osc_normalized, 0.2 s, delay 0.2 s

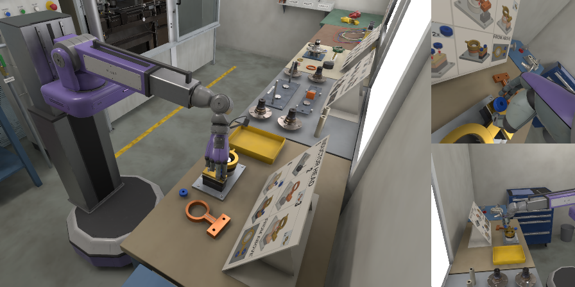R 726 -37 953, 1 2 -100, 42 -91 -1, 37, tips 15 21 122, 24 74 123, 6 73 123, -8 31 78, -18 33 70. Camera 1012 -617 1594, -37 69 -62, 86 51 4

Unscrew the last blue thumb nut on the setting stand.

[-0.002, 0.000, -0.002, -0.004, 0.001, -0.712, 0.19, 0.000, 0.000, 0.000, 0.000, 0.000, 0.000, 0.000, 0.000, 0.000, 0.000, 0.000, 0.000, 0.000, 0.000, 0.000]
